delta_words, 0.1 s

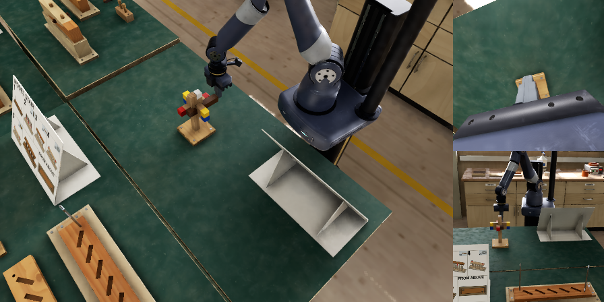R -37 966 930, 0 100 0, 65 0 -76, 0. Base. Camera 1902, 0 83 56, 100 0 0

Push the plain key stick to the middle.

R left 5 near 4 B500500500
